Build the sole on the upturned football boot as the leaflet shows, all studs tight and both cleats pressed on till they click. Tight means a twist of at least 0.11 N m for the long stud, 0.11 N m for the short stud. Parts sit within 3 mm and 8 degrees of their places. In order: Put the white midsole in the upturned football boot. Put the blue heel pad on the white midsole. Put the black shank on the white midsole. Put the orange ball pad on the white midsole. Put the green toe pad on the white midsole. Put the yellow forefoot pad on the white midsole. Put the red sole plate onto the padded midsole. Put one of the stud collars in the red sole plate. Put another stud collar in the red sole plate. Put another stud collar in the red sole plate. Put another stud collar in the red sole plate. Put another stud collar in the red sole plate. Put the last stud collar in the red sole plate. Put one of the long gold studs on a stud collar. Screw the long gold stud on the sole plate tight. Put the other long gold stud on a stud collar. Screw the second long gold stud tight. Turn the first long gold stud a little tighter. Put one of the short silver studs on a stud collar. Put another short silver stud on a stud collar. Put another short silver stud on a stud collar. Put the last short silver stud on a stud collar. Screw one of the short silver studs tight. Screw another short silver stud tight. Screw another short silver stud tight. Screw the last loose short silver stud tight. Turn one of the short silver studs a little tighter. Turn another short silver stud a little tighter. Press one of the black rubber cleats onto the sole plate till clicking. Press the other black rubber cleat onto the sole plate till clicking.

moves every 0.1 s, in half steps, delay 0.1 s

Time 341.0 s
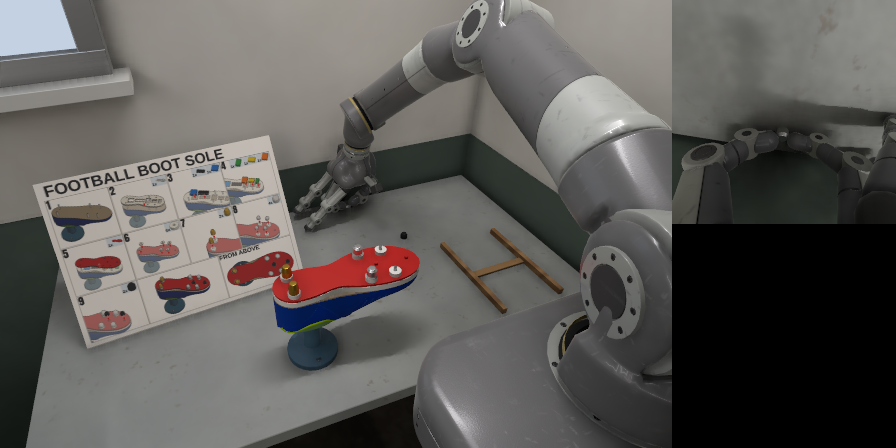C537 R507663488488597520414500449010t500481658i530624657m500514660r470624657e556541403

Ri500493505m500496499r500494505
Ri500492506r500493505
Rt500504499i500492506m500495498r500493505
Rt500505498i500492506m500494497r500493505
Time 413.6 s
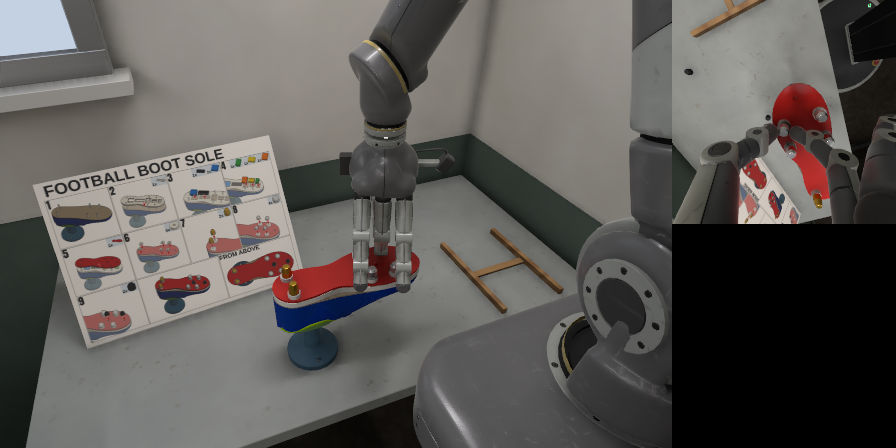C537 R519617395500600500493500400013t500481677i530621660m500517678r470624657e554472342

Rt500505497i500502498m500492496r500497503
Rt500509496i500498502m500487494r500494505
Rt500511496i500494505m500485494r500493506
Rt500510496i500492506r500492506
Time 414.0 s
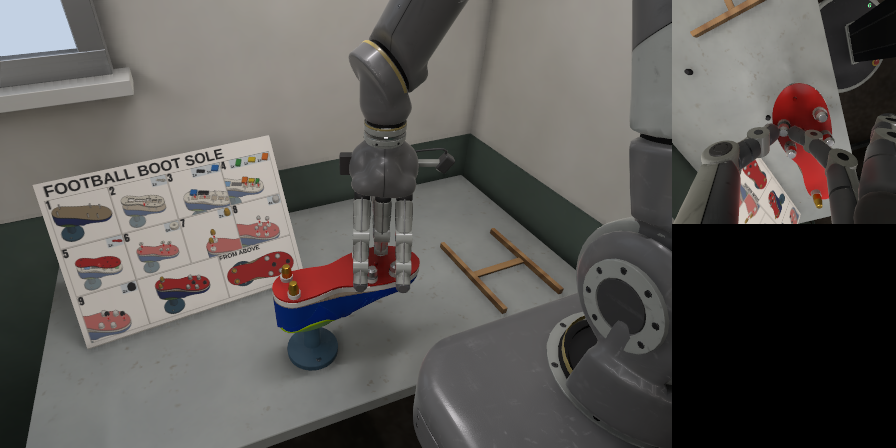C537 R519617395500600500493500400011t500482676i530619662m500516678r470621660e554472342

R500500500500504500500i500492506r500492506
R500500500500516500500i500494504r500492506
R500500500500532500500i500494504r500492505
R500500500500562500500i500495503r500492505
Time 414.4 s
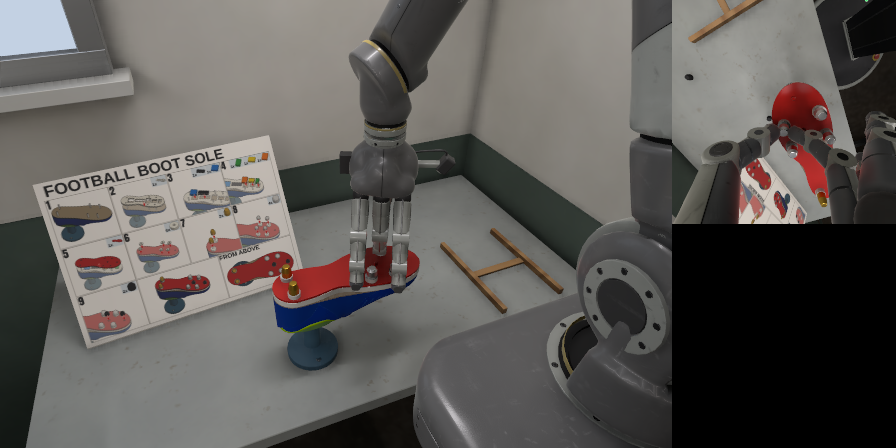C537 R519616395500600500485500401010t500482676i530610669m500515678r470612667e554472342

R500500500500592500500i500495503r500492505
R499500501500604500500i500496503r500492505
R499500501500606500500i500496502r500492504
R499500501500606500500
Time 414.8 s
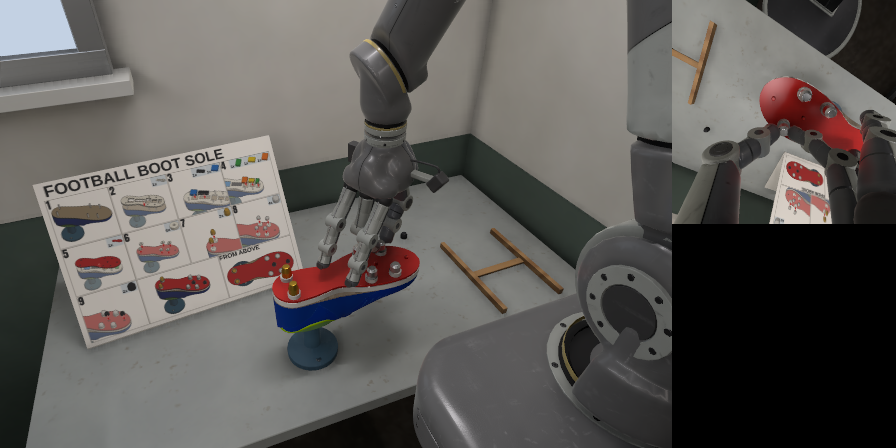C537 R519616395500600500425500433010t500482676i530605672m500515678r470602673e552472341

R499500501500606500500i500501499r500495502
R499500501500606500500i500498501r500496502
R500500500500606500500
R500502500500606500500
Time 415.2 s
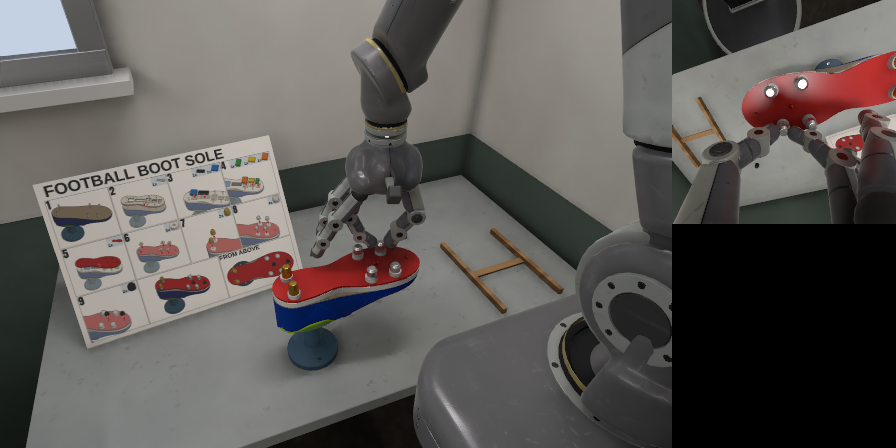C537 R519616395500600499400500509010t500482676i530603673m500515677r470596676e549472339

R499502501500606500500
R499500501500606500500
R501500501500606500500
R501502501500606500500e478502488
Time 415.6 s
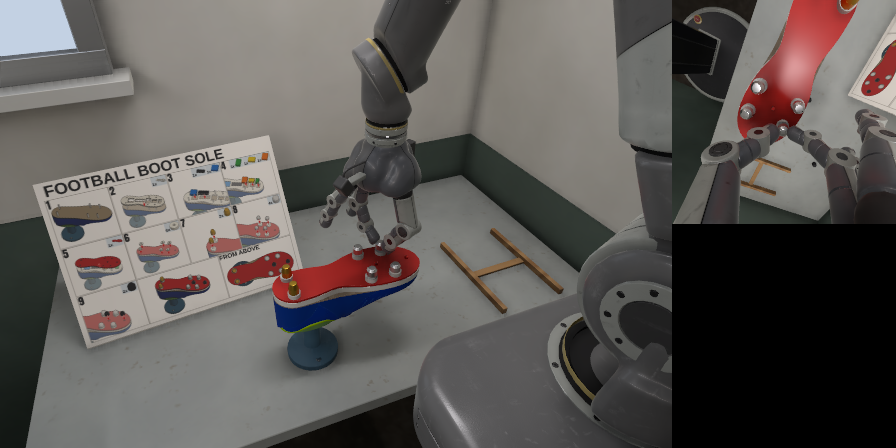C537 R519616395500600499438500579009t500482676i530601674m500514677r470594677e546472338

R501502501501606499500t500508497m500492497r500502499
R500500500501606499500t500507497i500501499r500504498
R500502500500606500500t500508497r500505497
R500502500500606500500
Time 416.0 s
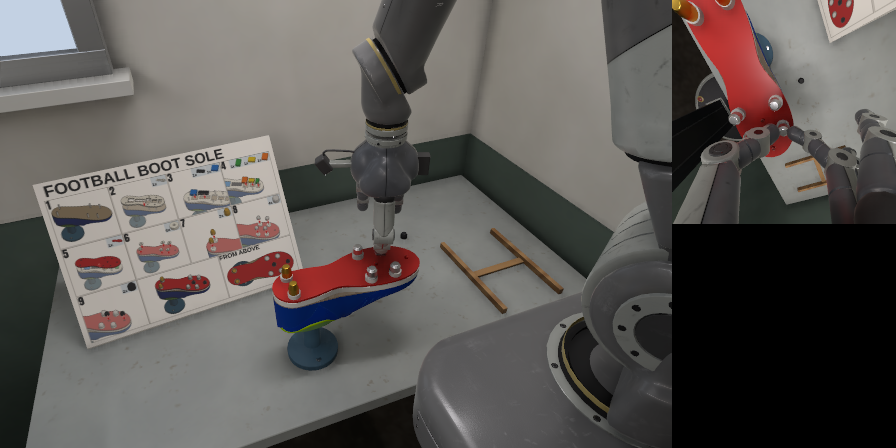C537 R519616395500600500515500599010t500482676i530601674m500515677r470597675e542473335

R500500500500606500500t500506498i500503498m500494498r500506497
R501502501500604500500i500505497r500507496
R501502501501604499500t500505498i500506497r500508496
R501502501501606499500i500505497m500494498r500506497
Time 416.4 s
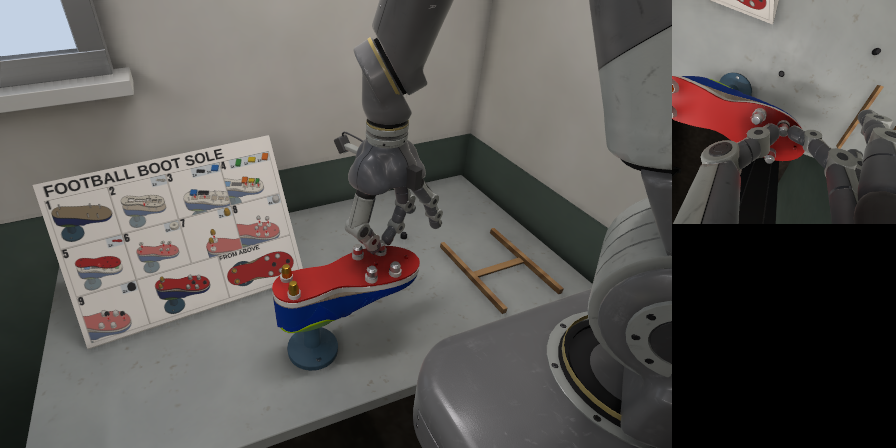C537 R519616395500600500582500557010t500482676i530604672m500515678r470604672e538473333

R501502501500606500500i500504498r500505498
R500502500500606500500i500502498
R500502500501606499500r500501499
R500502500501606499500i500501499r500502498e460512480
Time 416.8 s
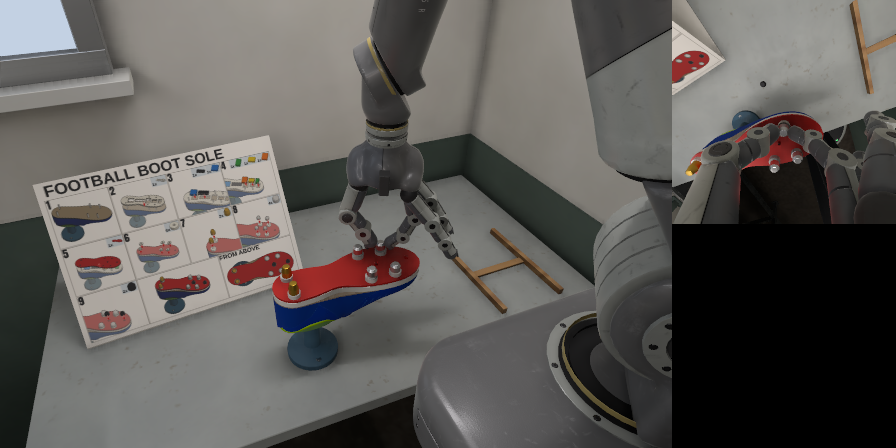C537 R519616395500600500599500489010t500482676i530609669m500515678r470610669e533474330

R500502500500606500500
R500502500500606500500r500501499
R500502500500600500500
R500502500500564500500
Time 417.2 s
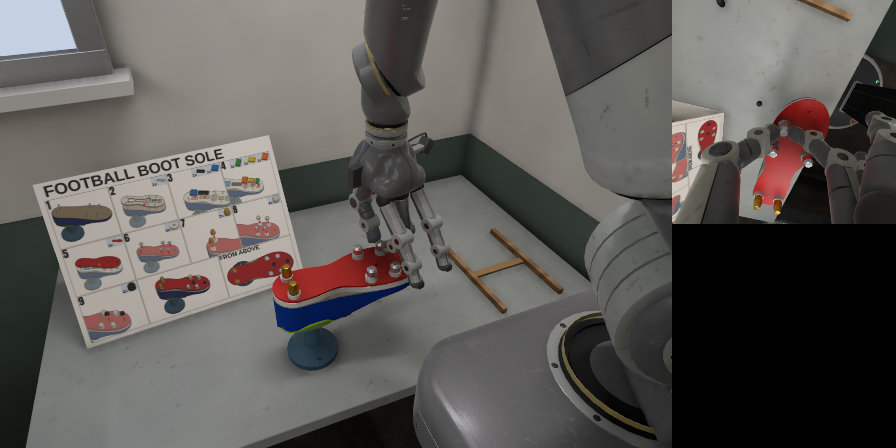C537 R519616395500600500552500415010t500482676i530610668m500516678r470611667e524477326

R500502500500524500500
hold
hold
R501502499500478500500t500504499m500495498
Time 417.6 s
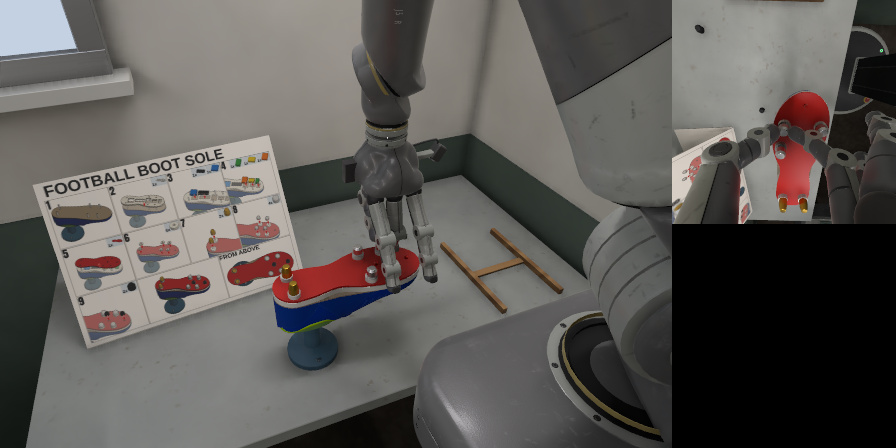C537 R519616395500600500534500406010t500482675i530610668m500516678r470611668e520479324

R501502499500456500500t500501499m500498499
R503502500500428500500t500499500m500501500
R501502499500404500500t500498500m500502500
R503500500500396500500m500502500
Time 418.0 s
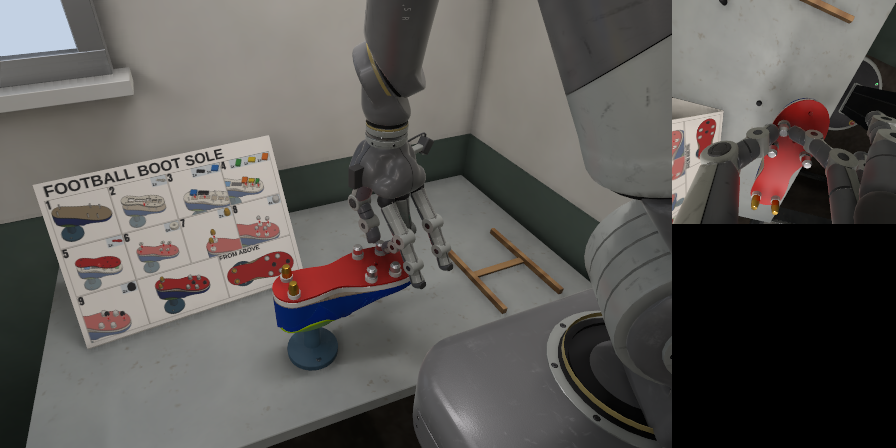C537 R519617395500600500569500428012t500481676i530610668m500516678r470611668e525477326

R501500501500396500500
R500500500500394500500
R500500500500394500500
R500500500500394500500
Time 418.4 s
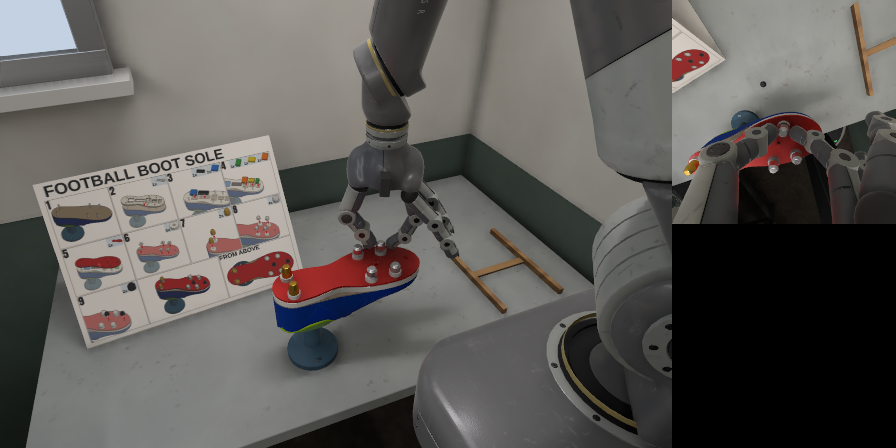C537 R519617395500600500600500502015t500479676i530610668m500518678r470611668e532474330

R500500500500396500500
R500500500500396500500
R500500500500394500500
R501500501500394500500
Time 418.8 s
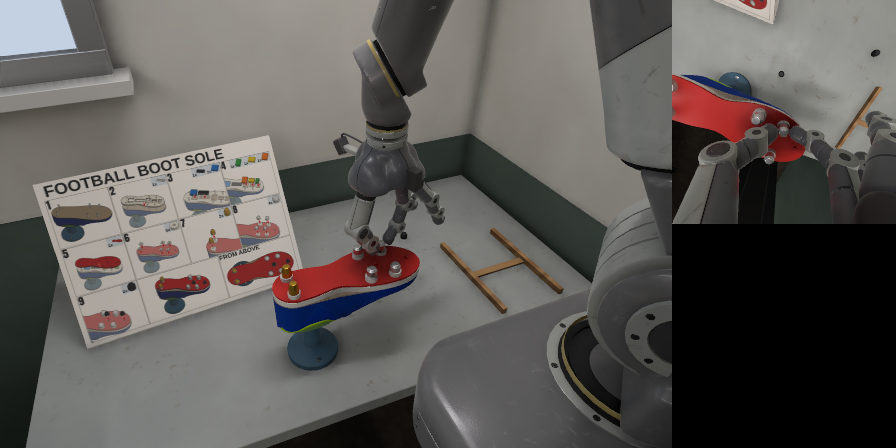C537 R519617395500600500568500573015t500480676i530610668m500518678r470611668e538473333

R500500503500396500500
R499500501500396500500
R499498501500394500500
R500498500500394500500
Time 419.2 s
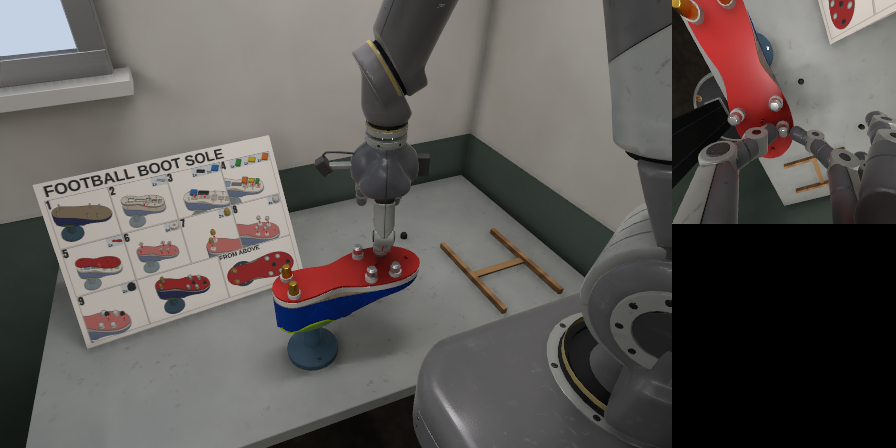C537 R519617395500600501493499600015t500479676i530610668m500518678r470611668e543472335

R501500501500396500500
R500500500499396499500
R500500500499396499500
R501500499500394500500t500501499
